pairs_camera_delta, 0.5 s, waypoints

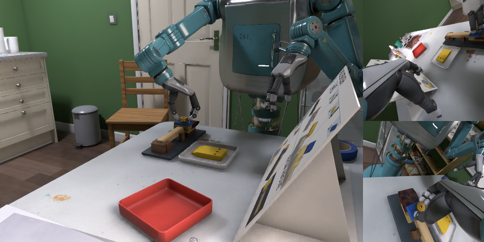R 6 -17 983, 2 95 30, 100 -3 3, 29, tips 15 25 124, 21 69 126, 4 70 125. L 286 -58 850, 2 95 30, 68 -23 70, 96, tips 15 12 123, 21 -106 124, 4 -106 125. Base. Camera 1098, -2 -95 -30

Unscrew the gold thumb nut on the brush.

R: position x=+0 y=+0 z=+0 rotation rx=+0.0 ry=+1.4 rz=+0.5 grip=+15 thumb thumb_x=+0 thumb_y=-8 thumb_z=+0 index index_x=+0 index_y=+8 index_z=+0 middle middle_x=+0 middle_y=+7 middle_z=+0
